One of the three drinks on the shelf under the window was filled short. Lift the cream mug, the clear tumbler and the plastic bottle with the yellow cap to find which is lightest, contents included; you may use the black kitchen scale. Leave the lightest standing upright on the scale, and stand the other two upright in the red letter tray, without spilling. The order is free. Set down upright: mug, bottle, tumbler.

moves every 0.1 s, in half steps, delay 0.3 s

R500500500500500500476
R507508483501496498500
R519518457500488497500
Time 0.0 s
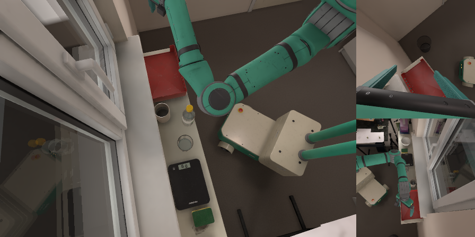C572 R483658419492590542582530452128e526631308

R524528431501478496500
R524532414502470494500
R521530409504466491500e571536428
R514526412504466491500e570528437
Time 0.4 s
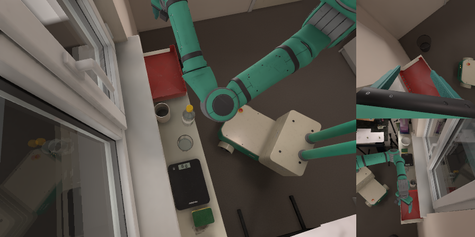C572 R485660413490591541586529457104e529634304

R510524417503464492500e568528446
R510524421503464492500e565530453
R507522424503464492500e563528459
R505520427506464492500e563526464
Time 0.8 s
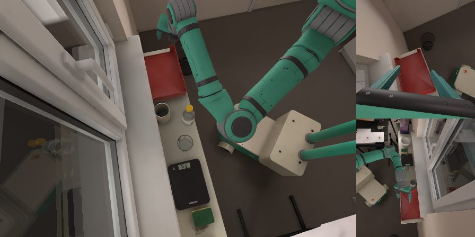C572 R489666393485590541595525481104e544642290

R506518430505464493500
R506518430506466495500
R507520431506466495500
R507520431506464495500
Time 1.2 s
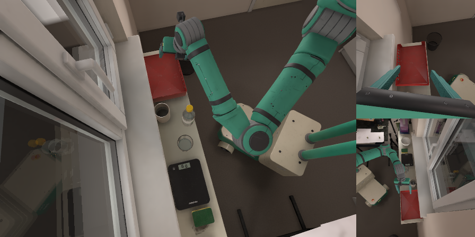C572 R490671377478589540598520509104e558648281

R510520434506464495500e566526480
R513520433508464496500e569528483
R515520434507464497500e573532488
R518522434507464497500e573536493
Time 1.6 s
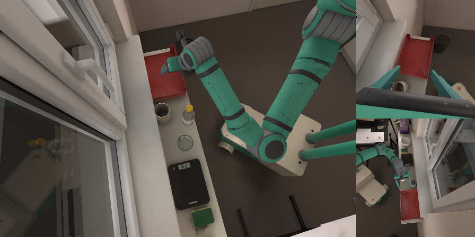C572 R492675362471588538592515535104e572655275

R522524435507464497500e577538499
R526526435508464499500e581542504
R531528439508464499500e577572530
R536530442508466499500e568606563
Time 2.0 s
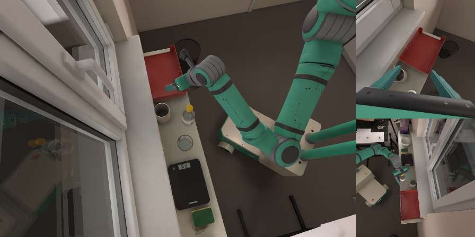C572 R496680348463586534580510559104e588663273

R542534444507466500500e567612582
R549540442507464500500e577598582
R559546444506466499500e587582582
R565550450506468499500e593570586
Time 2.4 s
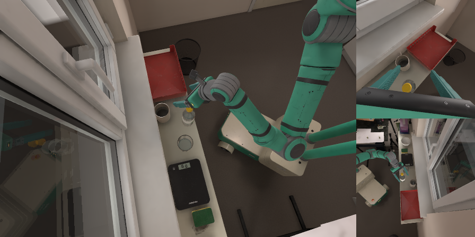C572 R503686335455584530562505579104e605679279

R562548461504472501500e580564594
R547544475503480500500e554556593
R528532488501488498500e527536566
R512516497
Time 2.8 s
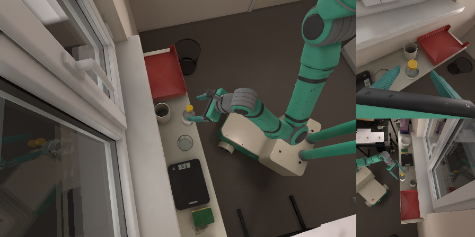C572 R515696324447582522540501592104e624698298

hold
hold
R487520501
R474542501
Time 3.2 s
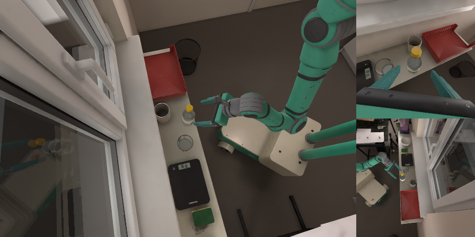C572 R521701321446582519533500594104e632707313

R461560507500498500500e496518534
R454572509e493518537
R454570514e491516533
R459562513e491512526
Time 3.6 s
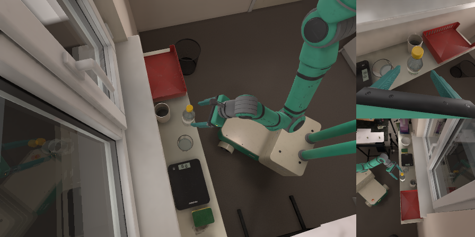C572 R517707321446582519533500594104e631708315

R470546511e493508520
R481530506e496506512
R490512503e498502506
Re500502503
